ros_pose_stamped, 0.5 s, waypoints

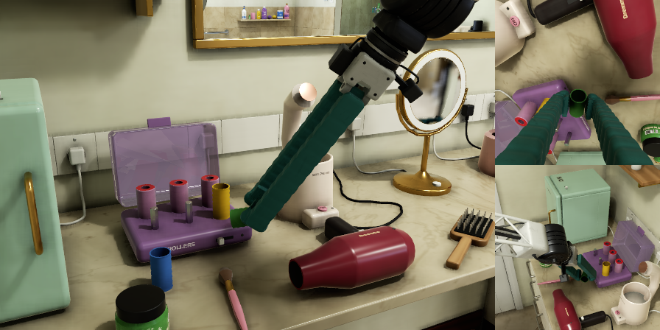R 885 329 105, 40 40 -83, -85 50 -17, 32. Camera 220 652 429, 86 -39 -32, -41 -91 0
pose: {position: {x: 0.8846, y: 0.3285, z: 0.1054}, orientation: {x: -0.496, y: 0.818, z: 0.069, w: 0.285}}
gripper: {position: 0.0322}

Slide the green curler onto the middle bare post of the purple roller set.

pose: {position: {x: 0.9132, y: 0.3576, z: 0.1537}, orientation: {x: -0.688, y: 0.705, z: -0.091, w: 0.146}}
gripper: {position: 0.0233}
